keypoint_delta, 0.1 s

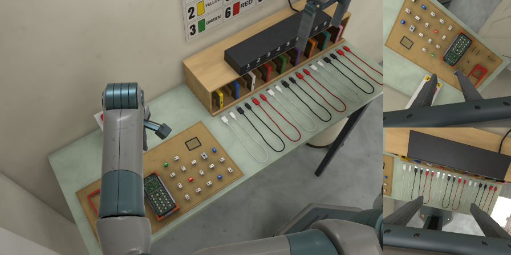R 305 629 679, 0 100 0, 80 0 60, 128. L -194 756 382, -10 100 2, -24 -1 -97, 54. Base. Camera 904, -6 85 53, 100 7 0

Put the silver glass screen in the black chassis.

R500500500500500500500500500 L493520504518497484449497485 B500500500
